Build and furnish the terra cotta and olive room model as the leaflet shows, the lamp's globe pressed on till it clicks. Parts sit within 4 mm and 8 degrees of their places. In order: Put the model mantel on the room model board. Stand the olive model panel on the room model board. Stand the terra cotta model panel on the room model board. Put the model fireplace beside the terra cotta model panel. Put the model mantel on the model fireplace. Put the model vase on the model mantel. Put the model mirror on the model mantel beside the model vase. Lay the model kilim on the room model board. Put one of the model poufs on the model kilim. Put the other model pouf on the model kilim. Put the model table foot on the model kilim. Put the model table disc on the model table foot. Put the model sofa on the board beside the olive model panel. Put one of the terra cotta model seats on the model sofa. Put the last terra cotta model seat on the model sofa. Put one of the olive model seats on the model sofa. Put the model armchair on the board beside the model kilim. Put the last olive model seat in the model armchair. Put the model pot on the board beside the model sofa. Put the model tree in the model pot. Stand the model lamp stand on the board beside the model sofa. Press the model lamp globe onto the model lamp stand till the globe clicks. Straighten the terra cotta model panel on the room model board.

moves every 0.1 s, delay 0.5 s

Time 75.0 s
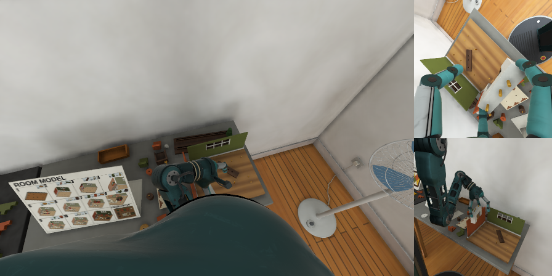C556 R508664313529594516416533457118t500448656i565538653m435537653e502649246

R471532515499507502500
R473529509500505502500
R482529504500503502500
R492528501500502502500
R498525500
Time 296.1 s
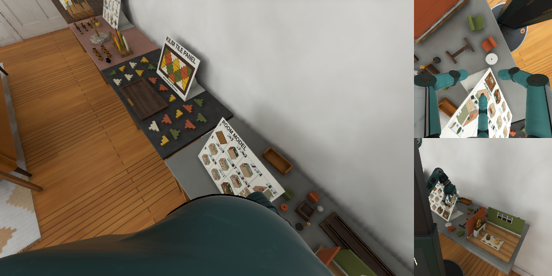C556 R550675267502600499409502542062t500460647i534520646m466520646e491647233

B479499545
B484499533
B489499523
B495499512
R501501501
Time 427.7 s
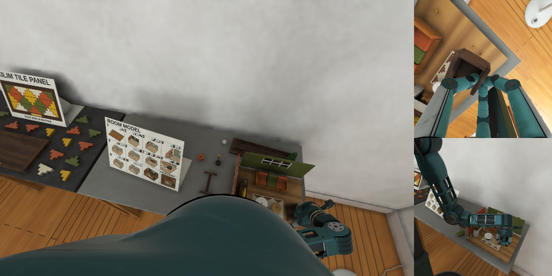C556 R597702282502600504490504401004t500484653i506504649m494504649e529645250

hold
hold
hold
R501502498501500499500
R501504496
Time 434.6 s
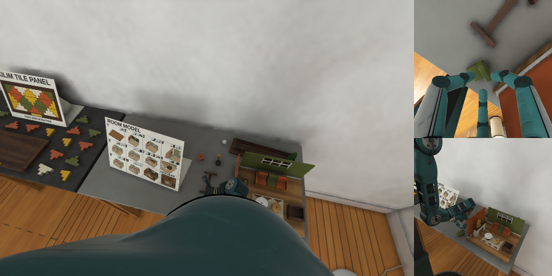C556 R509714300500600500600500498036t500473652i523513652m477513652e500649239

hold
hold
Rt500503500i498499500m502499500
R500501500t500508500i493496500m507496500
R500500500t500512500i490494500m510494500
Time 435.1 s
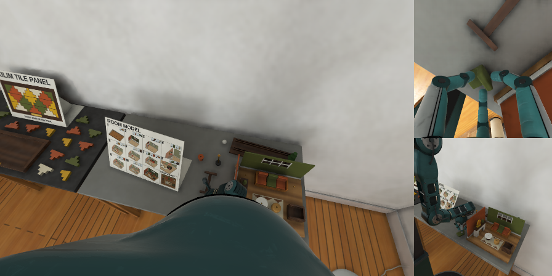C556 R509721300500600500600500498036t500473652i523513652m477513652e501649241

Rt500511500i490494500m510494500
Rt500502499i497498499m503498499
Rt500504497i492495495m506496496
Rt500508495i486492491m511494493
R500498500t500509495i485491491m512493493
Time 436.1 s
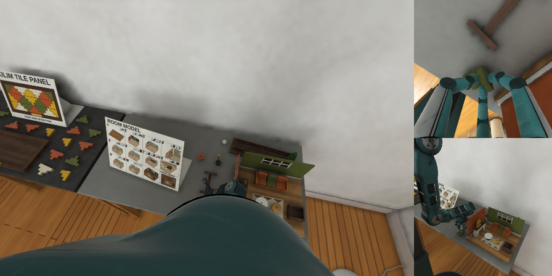C556 R509721300500600500600500498014t500486651i516509652m488507650e500649241

R502449503510504496500
R506445503510506496500
R511443504510508497500
R519445502510513497500
R528450501509519497500
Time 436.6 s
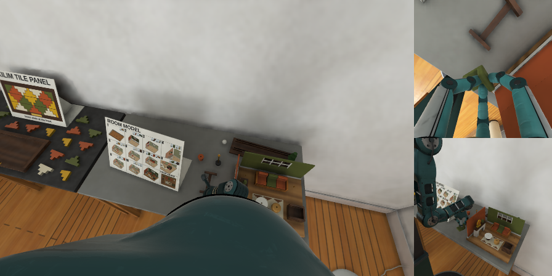C556 R509703302505599512600495496012t500489649i517510653m490506649e497648233

R541465497506525498500
R552482495503529500500
R559496494501530502500
R560507494499528503500
R560513495499525503500
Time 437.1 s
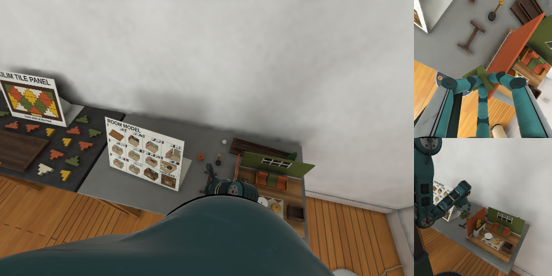C556 R517673303516595528596492474011t500489649i517510653m491505649e495648233

R560516495499523503500
R560517494499520503500
R560517493499518503500
R561518491499516502500
R560519491499514502500
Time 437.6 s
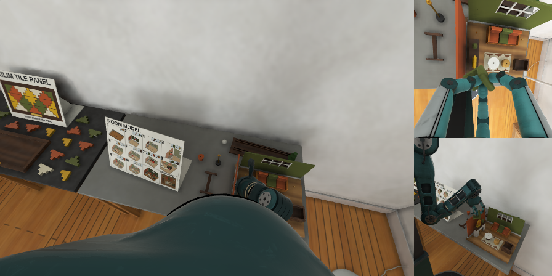C556 R547671299524595519571496430011t500489649i517510653m491505649e499649243

R557519493499513502500
R552520494499511503500
R546521495498509505500
R540523496497507507500
R533525497496505510500
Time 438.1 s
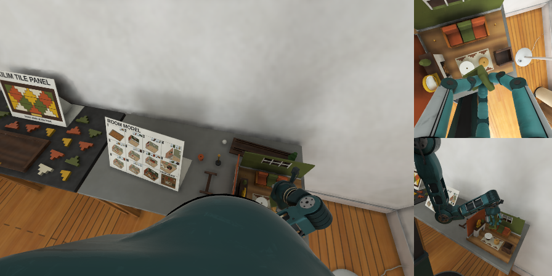C556 R579681295522597510546499411011t500489649i517510653m491505649e517648251

R525526496495504511500
R514525498497502508500
R505523499499501504500
R501514499
hold
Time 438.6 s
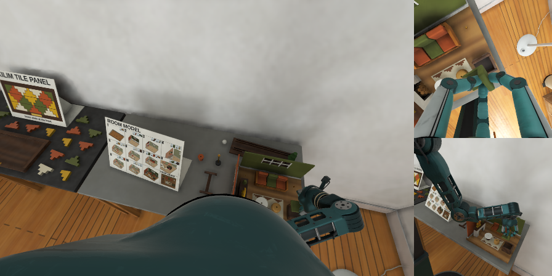C556 R602693292510599503532499405011t500489649i517510653m491505649e539640256

hold
R499501500498501496500
R499503500496502493500
R499502500497502495500
hold
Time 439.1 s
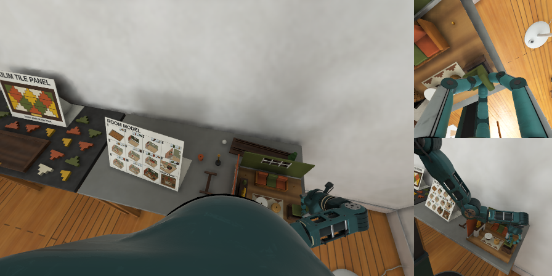C556 R606703291502600499529499404011t500489649i517510653m491505649e547636257

R499500499
hold
R500501500501500500500
R499502500504500499500
R496504499508500498500
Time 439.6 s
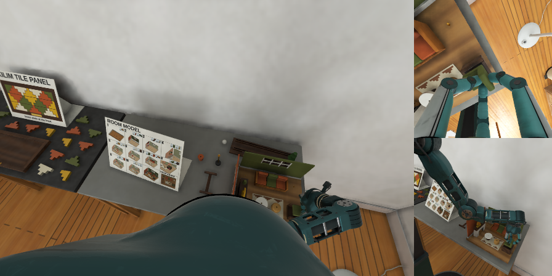C556 R606703291509599496527493404011t500489649i517510653m491505649e543638257

R497505498508500498500
R498505497506501498500
R500505498504501499500
R501505499502500500500
R501503499
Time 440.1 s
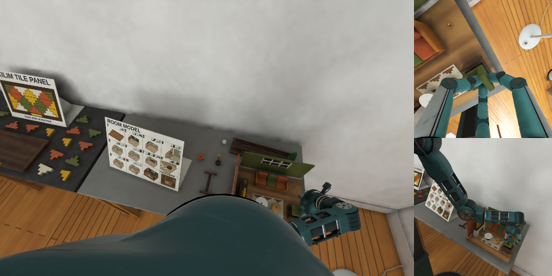C556 R605704291510599502527499404011t500489649i517510653m491505649e540639256

R500501498
R499500497
R499500497499500500500
R500500499497500501500t500505498
R501501501494500501500i483490491
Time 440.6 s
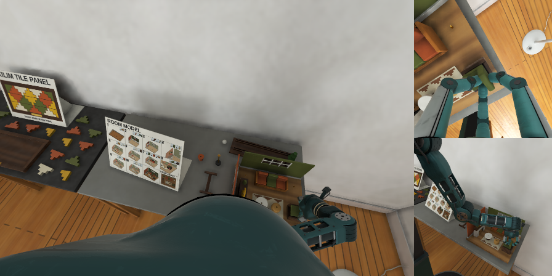C556 R605707290512599508526505404011t500489649i517510653m491505649e539640254

R501502502493500501500
R501504503493500502500
R501505503494500502500
R501505502496500501500
R501504501
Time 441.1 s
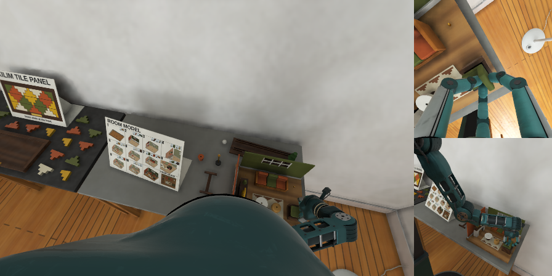C556 R605707289511599504526501403011t500490649i518510653m491505649e540640255

R501504501
R501505500
R501504500
R501504500
R501504500
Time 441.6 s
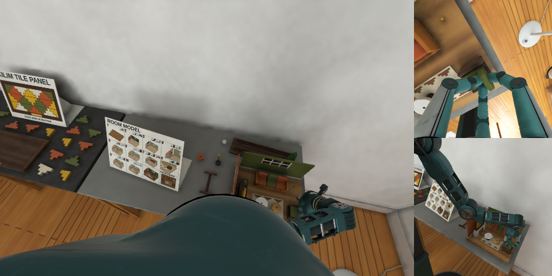C556 R606710290509599495526493404011t500490649i517510653m491505649e543638258

R500504500
R500504500
R500505499
R501500500
R501500499
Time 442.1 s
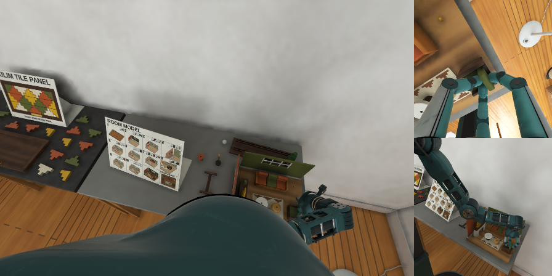C556 R606712291509600495526493404011t500490649i517510653m491505649e545637258

hold
hold
hold
hold
R500501498
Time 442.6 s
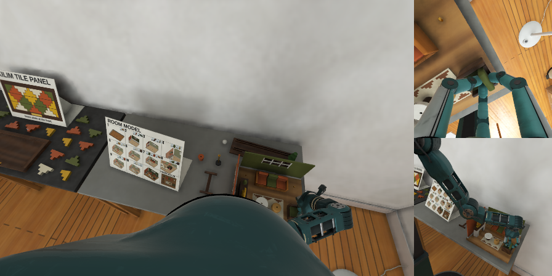C556 R606712291509599495526493404011t500490649i518510653m491505649e545637258

Rt500501499i486492493m504498497
R500501498t500494502i495497497m496502501
Rt500487503i502501499m489506503
Rt500486503i504502500m488507504
R499500498t500489502m488507503
R499489499t500496500m494503501
R498478501500499499500m498501500
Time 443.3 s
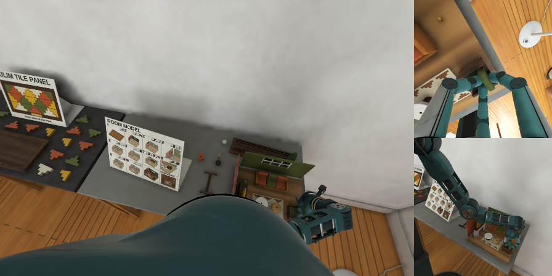C556 R606712290509599495526493404011t500489649i518510653m491505649e544637258

R496474502500496494500t500501500
R492475503501493488500m501499500
R487476506500487484500
R482478510498481483500
R478482512496476483500
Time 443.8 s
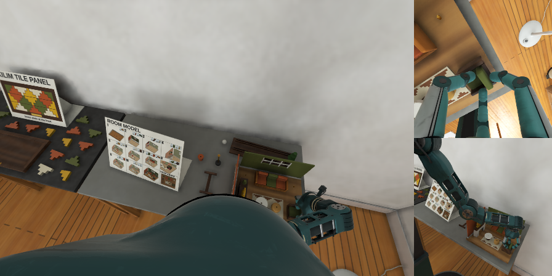C556 R606709290509599495526493404034t500474652i521512653m478513652e542638257

R475487513494473485500
R475490514493472487500
R475492515492471488500
R474493515492471489500
R473493515492471489500
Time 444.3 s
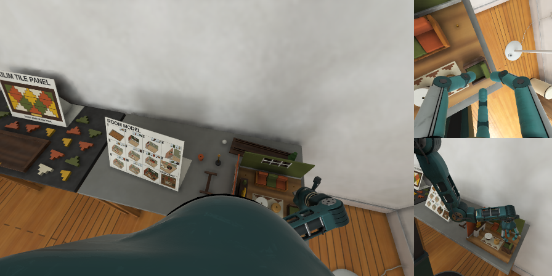C556 R600696293534594500546483413033t500475653i521512653m479512652e525646255

R474494514493471489500
R474495514493471490500
R475494514493471490500
R475494515493471490500
R475494515494471490500
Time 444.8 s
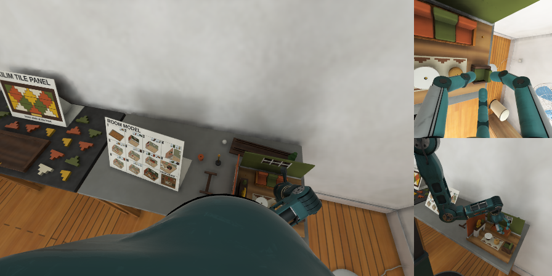C556 R587690302554584512576458451033t500475653i521512653m479512652e513648252

R475493514494470490500
R475492514494470490500
R475492515495471489500
R475491515496471489500
R475491515497471488500
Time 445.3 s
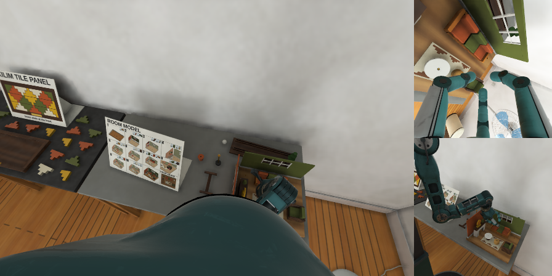C556 R573687310557575533579438503033t500475653i521512653m479512652e505649248

R474491516497471488500
R474491516497471487500
R474491516498471487500
R475492517498471486500
R476492517498471485500
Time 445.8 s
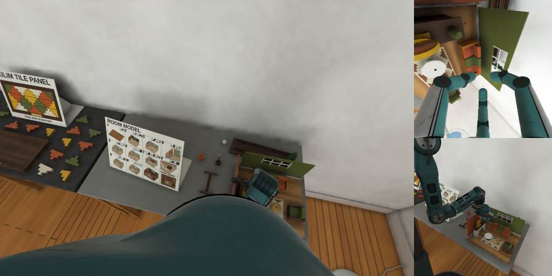C556 R558682319547568556550427547033t500475653i521512653m479512652e502649244

R475492516498472486500
R475494517498472486500
R476496518498472485500
R475498519498472484500
R474501519498472484500
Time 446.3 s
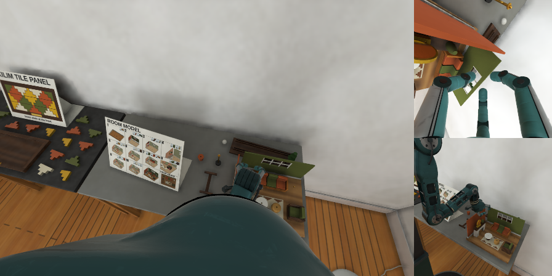C556 R544677329527562574498424565033t500475653i521512653m479512652e501649241

R474505520497472485500
R474509520496472485500
R473511521496473484500
R473513521496473484500
R473514520496473484500
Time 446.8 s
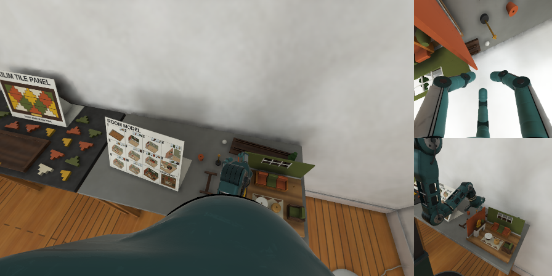C556 R529675339504561579444435552033t500475653i521512653m479512652e502649242

R473516519495473484500
R473518519495473484500
R473519520495474484500
R474521519495475484500
R475522518494476485500
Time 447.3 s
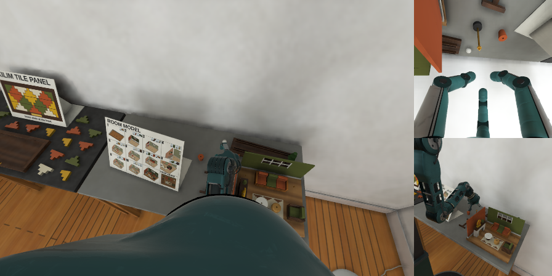C556 R514681350483569570410461517033t500475653i521512653m479512652e503649249

R477526516493478486500
R479529515492481488500
R484532511492486491500
R490532507493491494500
R496531503496495497500
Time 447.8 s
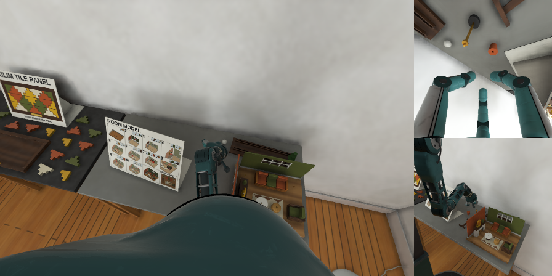C556 R500692360476583551405490472033t500475653i521512653m479512652e501648261

R499526501
R501515500
R501504499500501500500
hold
hold
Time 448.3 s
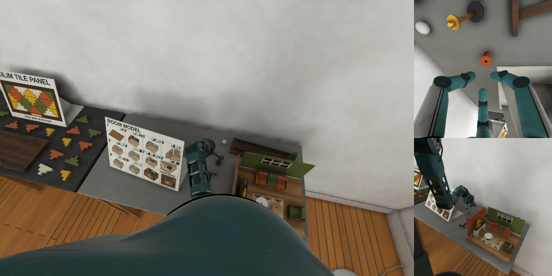C556 R491709366480593532416500446033t500475653i521512653m479512652e498644274

R500507501t500498500i502501500m498501500
R500514502t500493500i506504500m494504500
R501516502
R501515502
R501514501
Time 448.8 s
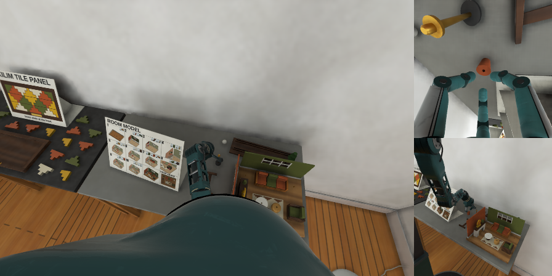C556 R491714366480593532416500446033t500475653i521512653m479512652e498644275

R500511500
R500506499
hold
R500500500
hold
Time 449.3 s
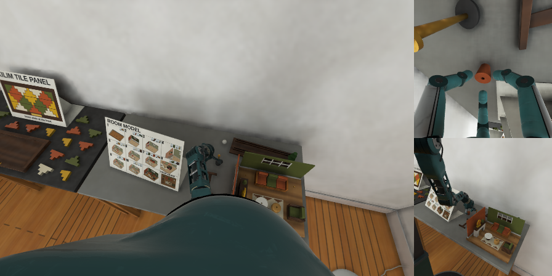C556 R491722366480593531416500446046t500468653i527516653m473516652e497642279

Rt500503500i497498500m502499500
R500501500t500509500i492495500m507496500
Rt500512500i489494500m510494500
Rt500503500i498499499m503499500
R500499500t500505498i493496497m506496498
Rt500506497i490494495m509495496
R500500499t500509497i488493496m511494496
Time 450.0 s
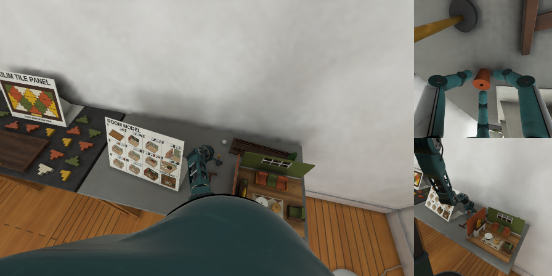C556 R491724366480593532415500447044t500470653i526515653m473515652e497641280

Ri490494496
R501498500m509495496
R502489500502500500500t500508497i490494495
R503479499504501500500m510494496
R508470496506501500500
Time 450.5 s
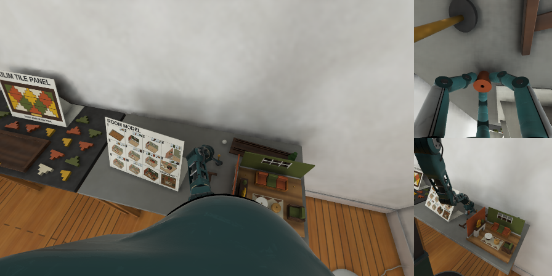C556 R491724366480593532416500447026t500478652i518510651m481511652e497642280

R514465492509500500500i489493494m510494495
R521461489510500500500
R527457488509501499500
R534455485507502498500
R540456482506503497500
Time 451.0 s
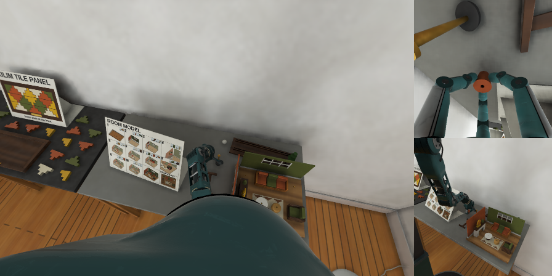C556 R492718366480591535415502447025t500479652i518510652m481511652e499644273

R542459480505503497500
R543462479505503497500
R542467479504504497500
R541472481503504497500
R538480483502504497500
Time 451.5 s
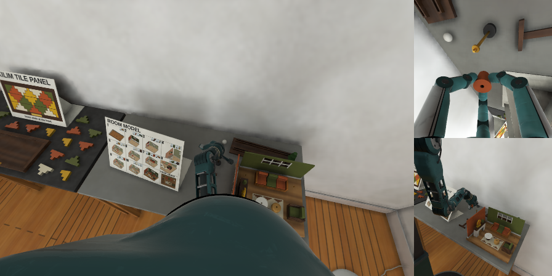C556 R507695360483585550414512450025t500479652i518510652m482511652e503649255

R536487484500504497500
R535498485498503497500
R534507486496503498500
R531517488494503500500
R527525490493502501500
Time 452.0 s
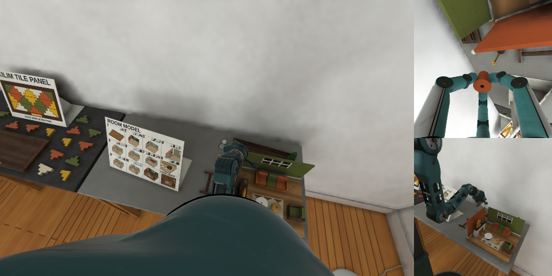C556 R530676349491582557412520457025t500479652i518510652m482511652e503649246

R524530491491501502500
R521534492490500503500
R517540494489499504500
R511544497488497505500
R500540502487493505500
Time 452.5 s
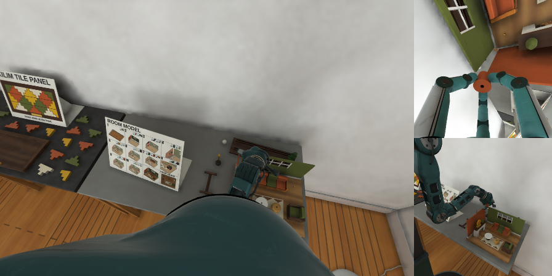C556 R548680341495586552410519460025t500479652i518510652m482511652e504649248

R492534505488491504500
R491530504492494503500
R494526502497497501500
R497515500t500509496i490493495m509493496
Ri490493495m509493496
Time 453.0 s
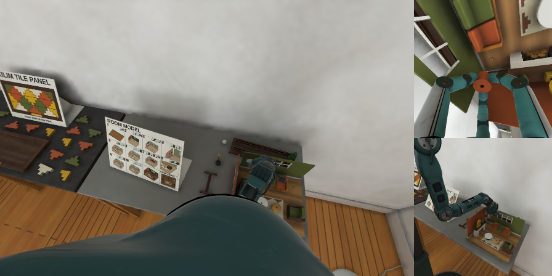C556 R556701337487593533411503455025t500479652i518510652m482511652e511648257

Ri490493495m509493496
Ri490493495m509493495
R500501501i490493495m509493495
R499505503498500498500i490493495m509493496
R499508504497500496500i490493495m509493496
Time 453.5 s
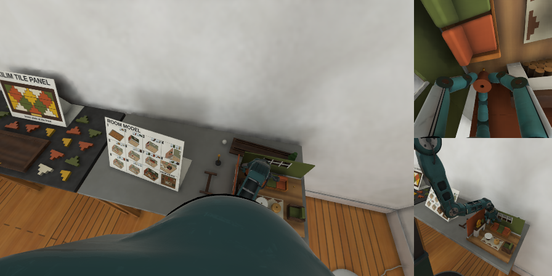C556 R553714338481596522415495447025t500479652i518510652m482511652e513647261

R499506503i490493495m509493496
Ri490493495m509493496
Ri490493495m509493496
Ri490493495m509493496
Ri490493495m509493495
